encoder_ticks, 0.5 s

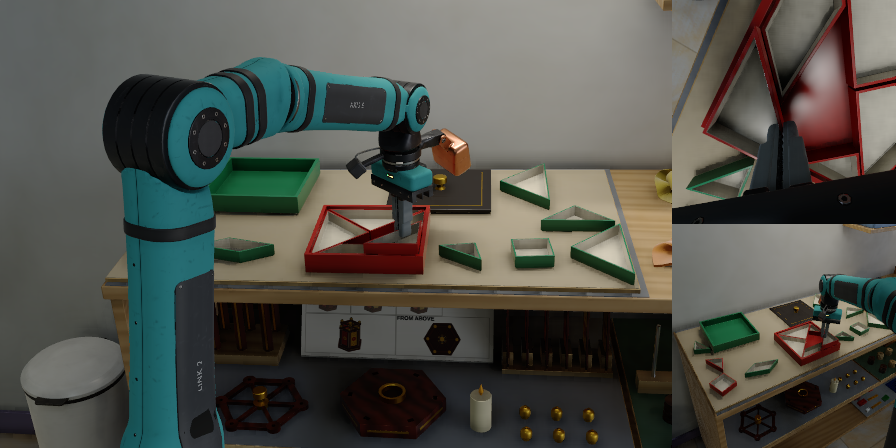R joints 7 5 105 0 71 21, 685 -70 866, 0 1 -100, 47 88 0, 2. Camera -607 -611 1556, 80 42 -43, 43 -90 -6
2123,2100,3237,2052,2854,2292,2

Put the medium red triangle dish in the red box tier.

2122,2102,3246,2052,2843,2293,0
